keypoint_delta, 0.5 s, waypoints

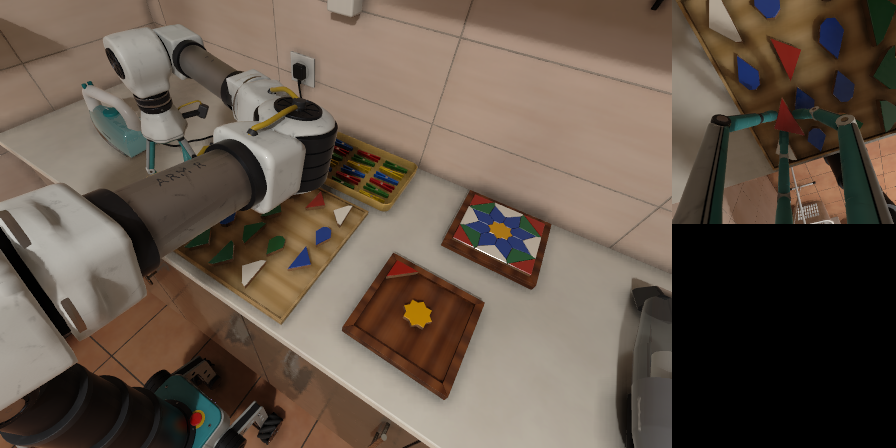R -322 537 557, 0 100 0, 9 0 -100, 26, tips 0 -17 200, 18 10 200, -17 10 200. Base. Camera 598, 4 76 64, 100 -5 0

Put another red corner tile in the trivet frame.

R608491418498500482504499513t500506498i491495498m509497498 B500500500
